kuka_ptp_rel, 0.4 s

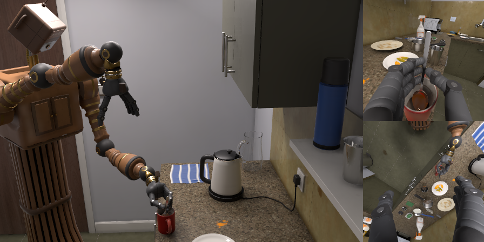R joints 110 -20 4 7 -113 -68, 681 2 556, 0 0 -100, 0 100 0, 126, tips 0 -75 145, 23 74 147, 0 74 147, -23 74 147. L joints 17 -1 73 -116 24 -157, 758 146 132, 91 -37 -17, -37 -93 1, 5, tips 0 12 145, 23 -7 147, 0 -10 148, -23 -7 146. Torso joints 877. Camera 1718 -712 986, -66 67 -35, 72 70 -3

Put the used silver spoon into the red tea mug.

R: PTP_REL {A1 -0.16, A2 -0.01, A3 0.30, A4 -0.05, A5 -0.14, A6 0.02}
L: GRIP(15.0)
L: SET_thumb({thumb_x 0.0, thumb_y 7.2, thumb_z 0.3})
L: SET_index({index_x 0.0, index_y -5.9, index_z -0.1})
L: SET_middle({middle_x 0.0, middle_y -6.6, middle_z 0.4})
L: SET_ring({ring_x 0.0, ring_y -6.9, ring_z -0.2})
